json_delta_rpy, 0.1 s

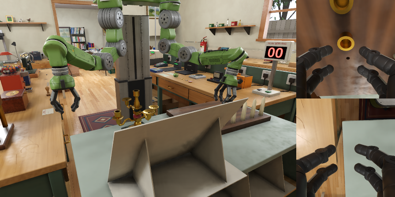R 372 -508 1030, 0 0 -100, 0 100 0, 29, tips 18 -23 147, 18 22 147, -18 22 147, -18 -22 147. L 505 283 962, -4 -23 -97, 99 -16 0, 41, tips 18 29 146, 18 -29 147, -18 -28 146, -18 29 147. Base. Camera 1176 -513 1321, -85 42 -33, 45 89 -2

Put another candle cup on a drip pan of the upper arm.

{"left": {"position": {"x": -0.2, "y": 0.0, "z": -4.0}}}
